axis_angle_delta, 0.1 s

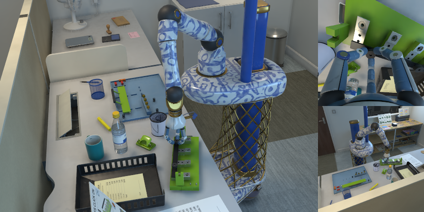R 333 305 70, 0 -1 -100, 45 89 -1, 19, tips 0 -18 146, 15 7 146, -15 10 146. Base. Camera 635 1588 1106, -15 -83 -54, -97 22 -6

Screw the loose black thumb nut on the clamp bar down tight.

position: 0.2 -0.1 0.1; rotation: 0.00 -0.01 -1.00 29.7; gripper: 0.4; thumb: 0.0 0.9 -0.4; index: -1.6 -0.4 -0.7; middle: 1.1 -0.9 -0.7
base: 0.0 0.0 0.0
